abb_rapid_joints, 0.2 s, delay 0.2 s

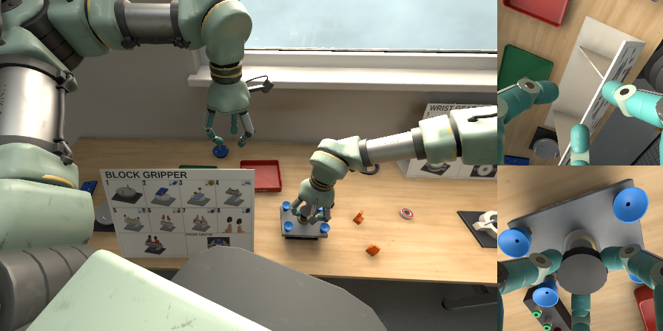R joints 102 11 -127 105 -103 62 -168, 440 -35 969, 0 0 -100, 50 87 0, 37, tips 0 -25 146, 25 14 146, -22 13 145. L joints 115 44 -101 114 -106 109 -74, 437 205 1199, 0 0 -100, -29 -96 0, 43, tips 0 30 147, 25 -15 146, -26 -15 146. Torso joints 490. Base. Head 21 49. Camera 101 29 1522, 61 24 -75, 36 -93 0
T_ROB_R: MoveAbsJ [101.9,10.5,-127.3,104.6,-103.2,62.4,-167.9], vmax, fine, tool0;
T_ROB_R: g_MoveTo 36.5;
T_ROB_R: Set_thumb [0.0,-25.4,145.7];
T_ROB_R: Set_index [24.6,13.6,146.0];
T_ROB_R: Set_middle [-21.5,13.3,145.5];
T_ROB_L: MoveAbsJ [115.4,44.1,-100.9,113.5,-105.7,108.7,-74.2], vmax, fine, tool0;
T_ROB_L: g_MoveTo 43.4;
T_ROB_L: Set_thumb [0.0,30.1,146.6];
T_ROB_L: Set_index [25.3,-14.8,146.3];
T_ROB_L: Set_middle [-25.8,-14.9,146.3];
Set_torso [489.6];
Set_base [0.0,0.0,0.0];
Set_head [21.1,48.7];

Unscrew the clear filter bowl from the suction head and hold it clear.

T_ROB_R: MoveAbsJ [101.7,10.6,-126.5,104.7,-103.6,63.4,-159.1], vmax, fine, tool0;
T_ROB_R: g_MoveTo 41.3;
T_ROB_R: Set_thumb [0.0,-28.7,146.1];
T_ROB_R: Set_index [27.4,15.3,146.3];
T_ROB_R: Set_middle [-24.2,14.9,145.9];
T_ROB_L: MoveAbsJ [115.5,44.1,-100.9,113.6,-105.7,108.7,-74.1], vmax, fine, tool0;
T_ROB_L: g_MoveTo 44.1;
T_ROB_L: Set_thumb [0.0,30.3,146.7];
T_ROB_L: Set_index [25.5,-15.1,146.4];
T_ROB_L: Set_middle [-26.1,-15.0,146.4];
